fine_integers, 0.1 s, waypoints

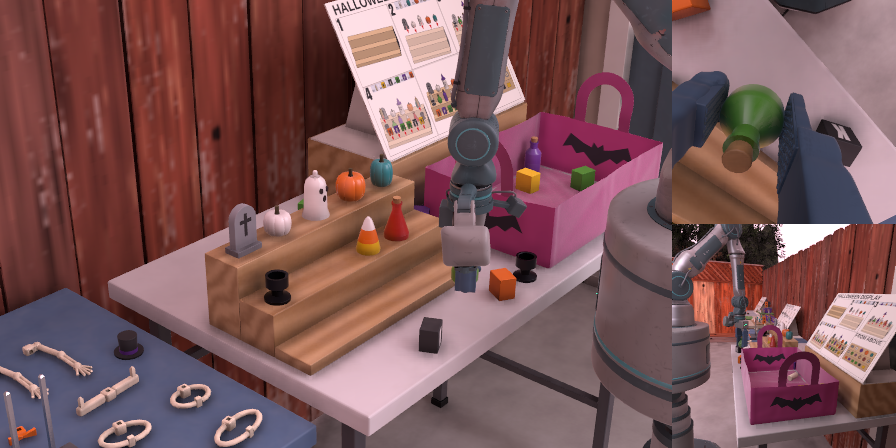R 340 160 77, 0 0 -100, -41 91 0, 42. Base. Camera -345 1408 861, 54 -72 -43, -80 -60 -1
34050,15951,7728,6582,-30695,29,4214,0,0,0

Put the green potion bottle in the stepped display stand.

35518,17156,8173,6666,-30649,6,3339,-80,13,0
